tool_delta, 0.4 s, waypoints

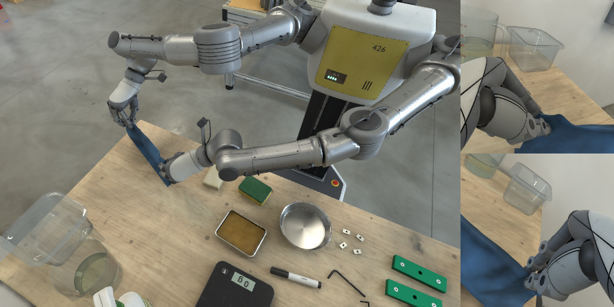R -340 645 604, -10 98 -16, -56 -19 -81, 0, tips 17 42 135, 26 53 135, 6 54 135, -11 52 132. L -201 658 445, -61 65 46, 63 4 78, 0, tips 17 -42 136, 18 -56 136, 7 -48 68, -11 -46 60. Camera 759, 1 80 60, 100 -1 0

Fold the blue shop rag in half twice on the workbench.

R500499509496499504500t505536482i493482491m499489494r500501500 L494495506501501502500t505462481i507536480m500500500r500500500
